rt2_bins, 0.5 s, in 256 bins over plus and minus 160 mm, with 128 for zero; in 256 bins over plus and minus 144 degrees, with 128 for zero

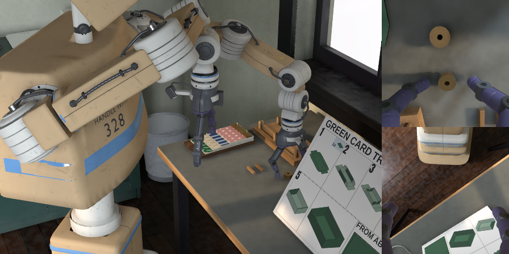R 283 22 313, 0 0 -100, 0 100 0, 126, tips 0 -74 146, 0 74 147. L 436 422 21, 0 0 -100, -82 -58 0, 51, tips 0 38 146, 0 -29 147. Base. Camera 587 -1194 1015, -24 85 -46, 97 26 -2

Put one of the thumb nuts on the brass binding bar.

0 128 128 128 128 128 128 0 128 128 128 128 128 128 127 128 127 128 128 128 179 128 123 128 128 129 128 128 128 128
